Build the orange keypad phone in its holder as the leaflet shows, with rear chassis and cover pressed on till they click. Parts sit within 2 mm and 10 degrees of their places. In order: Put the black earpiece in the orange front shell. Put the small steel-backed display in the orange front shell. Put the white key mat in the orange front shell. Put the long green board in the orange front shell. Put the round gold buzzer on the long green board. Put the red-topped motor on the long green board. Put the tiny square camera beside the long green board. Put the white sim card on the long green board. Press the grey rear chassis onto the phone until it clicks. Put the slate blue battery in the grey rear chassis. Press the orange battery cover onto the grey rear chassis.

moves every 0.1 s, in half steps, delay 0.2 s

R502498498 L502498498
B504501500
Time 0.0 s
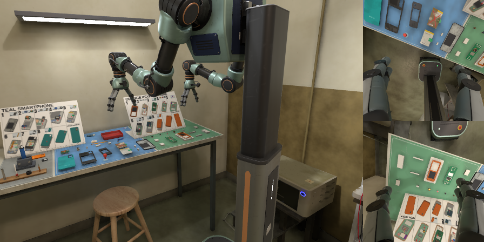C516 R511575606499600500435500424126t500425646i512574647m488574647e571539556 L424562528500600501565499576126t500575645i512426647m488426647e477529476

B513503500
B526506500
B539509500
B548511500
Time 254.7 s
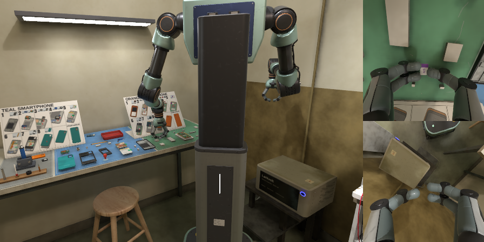C516 R643576598500600501407500536013t500485630i512514630m488515631e632542522 L458634599499600500417499444009t500515629i512488630m488488630e459544524

hold
hold
hold
L504494499500508500500
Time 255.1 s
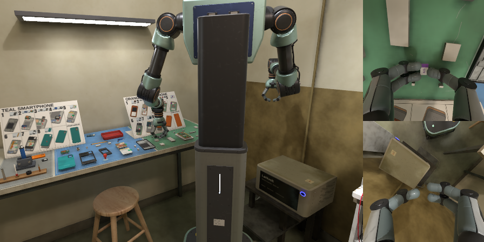C516 R642576598500600501407500536013t500485630i512514630m488515631e632542522 L458633599499600500417499445009t500515630i512488630m488489630e458544524

L508490501500518500500
L516488500500528500500
L520488497500534500500
L526488498500538500500
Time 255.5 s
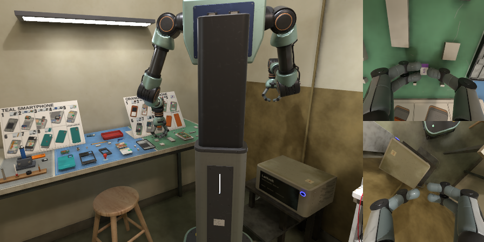C516 R642576598500600501407500536013t500485630i512514630m488515631e632542522 L459632599499600500414499449009t500515630i512488630m488489630e458544523

L528490500500536500500
L533492501500536500500
L533492503500538500500
L535490503500538500500
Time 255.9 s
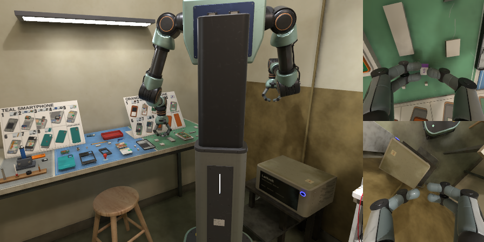C516 R642576598500600501407500536013t500485630i512514630m488515631e632542522 L463630599499600500405499469009t500515630i512488630m488489630e461545523

L533490501500536500500
L536490500500536500500
L536492500500538500500
L536494500500538500500
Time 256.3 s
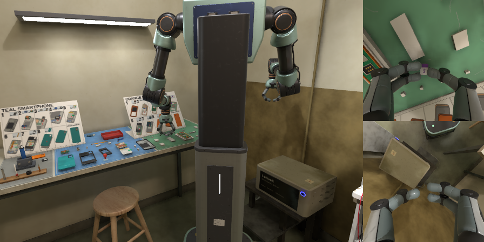C516 R642576598500600501407500536013t500485630i512514630m488515631e632542522 L471629600499600500400499498009t500515630i512488630m488489630e466547523

L535496501500536500500
L535496501500536500500
L535498501500538500500
L535498501500536500500
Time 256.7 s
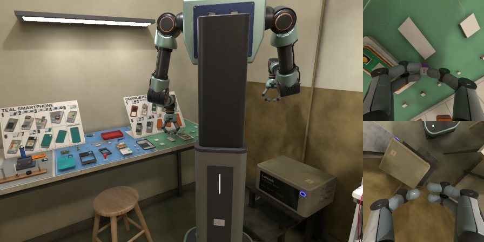C516 R642576598500600501407500536013t500485630i512514630m488515631e632542522 L478628601499600500402499522009t500515630i512488630m488489630e471548523

L535498501502536500500
L534496499502538500500
L534498499500538500500
L533498501500536500500
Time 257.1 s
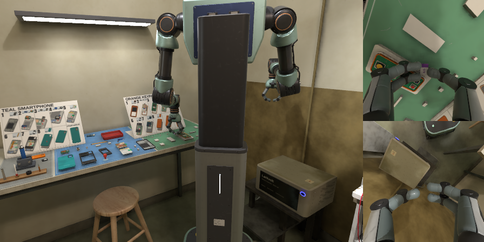C516 R642576598500600501407500536013t500485630i512514630m488515631e632542522 L487628602499600500413499549009t500515630i512488630m488489630e477549523

L535500503500538500500
L537500502500538500500
L533502505500536500500
L523502503500532500500
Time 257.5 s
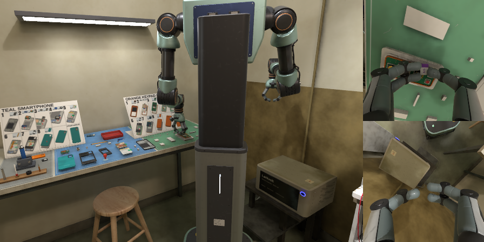C516 R642576598500600501407500536013t500485630i512514630m488515631e632542522 L495627602499600501429499571009t500515630i512488630m488489630e483550523

L510502502500526500500
L502502500500520500500
L498502500500516500500t500496497
hold
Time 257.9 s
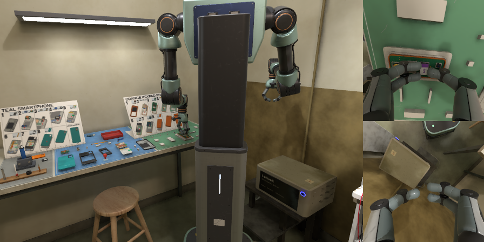C516 R643576598500600501407500536013t500485630i512514630m488515631e632542522 L500628603499600501447499585009t500515630i512488630m488489630e487550525

hold
L500498498
hold
hold
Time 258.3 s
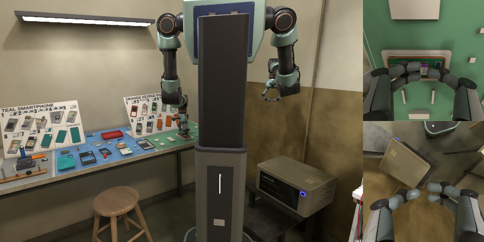C516 R642576598500600501407500536013t500485630i512514630m488515631e632542522 L500629603499600501453499589009t500514629i512488631m488488631e487550525

L500500498
L502502498500496498500
L502502498500494500500
L500502498500494500500
hold
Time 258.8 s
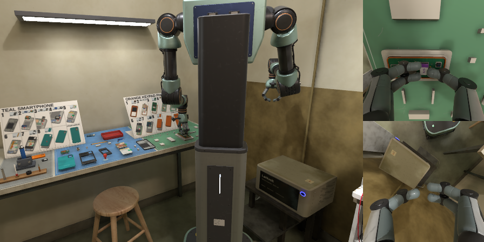C516 R643576598500600501407500536013t500485630i512514630m488515631e632542522 L500629603500600500453499588009t500514629i512488631m488488631e487550525

L500498498
hold
hold
hold
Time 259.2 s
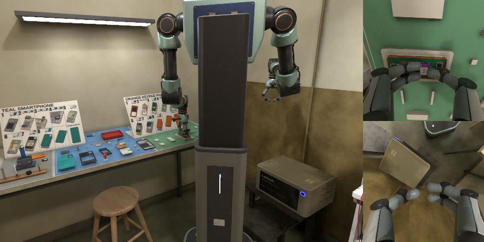C516 R643576598500600501407500536013t500485630i512514630m488515631e632542522 L500629603500600500450499587009t500514629i512488631m488488631e487550525

hold
hold
L498500500502498500500
L498500500502496500500
L498500498500496500500
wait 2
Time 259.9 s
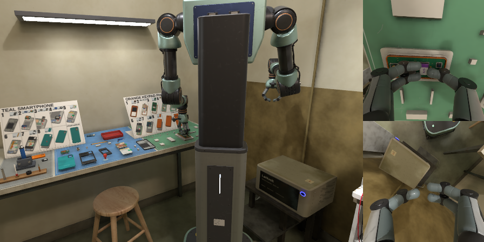C516 R643576598500600501407500536013t500485630i512514630m488515631e632542522 L500629603500600501449499586009t500514629i512488631m488488631e487550525

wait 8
Lt500498499i500501499m500501499
Lt500501500i500501500m500501500
Lt500502500i500498500m500498500
Lt500503500i500497500m500497500
Li500496500m500496500
Lt500501500m500497500
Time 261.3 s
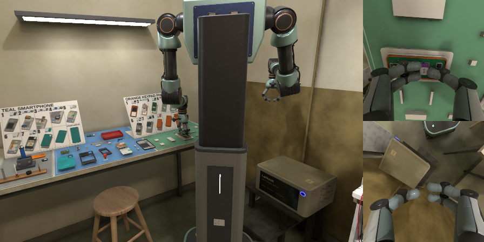C516 R643576598500600501407500536013t500485630i512514630m488515631e632542522 L500630603500600501448499586010t500515629i512488631m488488631e487550525

hold
hold
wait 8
L496480499500498500500
L487460496500494500500
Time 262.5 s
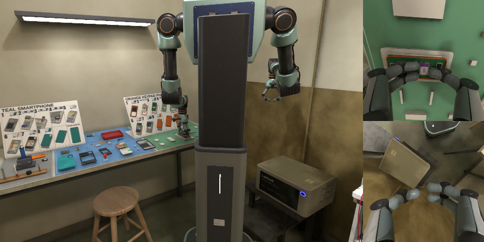C516 R643576598500600501407500536013t500485630i512514630m488515631e632542522 L500630603500600501448499586016t500517629i512484631m488484631e487550525

L459450482500484500500
L430456464500472500500
L416466456500468500500
L416480456500468500500
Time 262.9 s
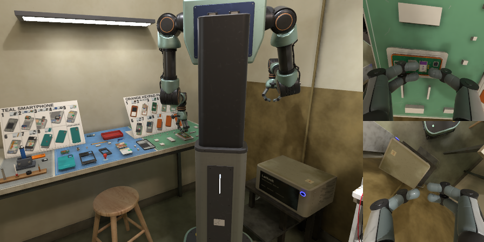C516 R643576598500600501407500536013t500485630i512514630m488515631e632542522 L497623602499600501444499583016t500517629i512484631m488484631e484550523

L419490460500468500500
L421492460500466500500
L421492460500466500500
L419494460500468500500
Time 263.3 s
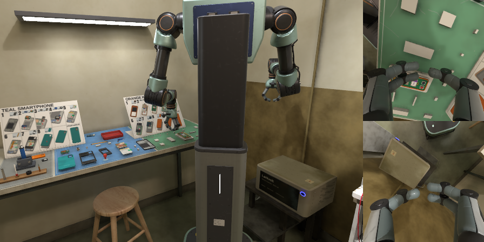C516 R642576598500600501407500536013t500485630i512514630m488515631e632542522 L482619594499600501429499570016t500517629i512484631m488484631e466547514

L417494460500468500500
L417492458500466498500
L418494456500466498500
L420496456500468500500
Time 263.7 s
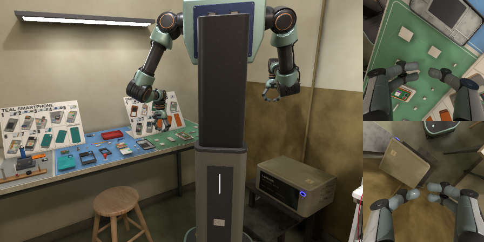C516 R642576598500600501407500536013t500485630i512514630m488515631e632542522 L465618586499600501414499551016t500517629i512484631m488484631e447539508

L423498457500468500500
L421496458500466500500
L421496458500466500500
L423498457500468500500
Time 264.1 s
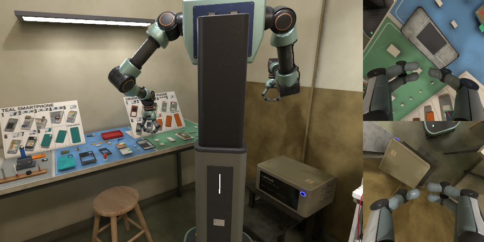C516 R642576598500600501407500536013t500485630i512514630m488515631e632542522 L446617577499600500404499527016t500517629i512484631m488484631e430524504

L425502461500468500500
L423502459500466500500
L425500461500468500500
L423500461500468500500
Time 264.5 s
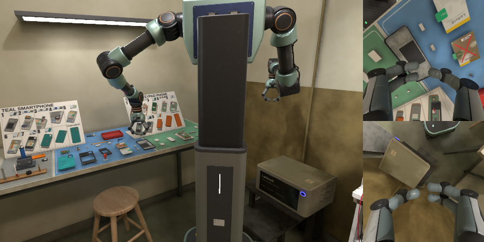C516 R642576598500600501407500536013t500485630i512514630m488515631e632542522 L431617569499600500400499506016t500517629i512484631m488484631e418508505

L423502461500468500500
L425504459500468502500
L425504457500466502500
L425504459500466500500
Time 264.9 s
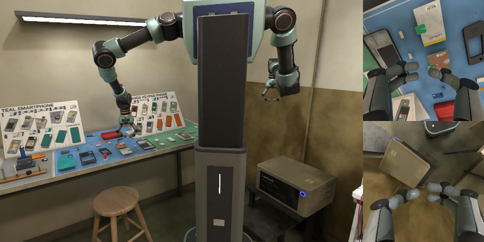C516 R642576598500600501407500536013t500485630i512514630m488515631e632542522 L415617561500600500402500482016t500517629i512484631m488484631e413497508

L425504459500468500500
L427506459500468500500
L434506464500470500500
L443504470500474500500
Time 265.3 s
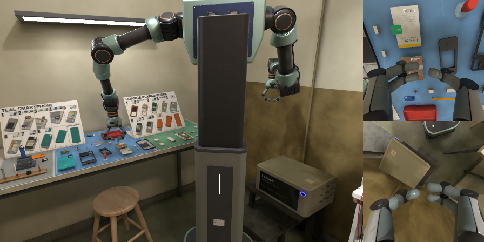C516 R642576598500600501407500536013t500485630i512514630m488515631e632542522 L397619552499600500410499457016t500517629i512484631m488484631e412494509

L458500478500482500500
L471498482500488502500
L486498488500494502500
hold
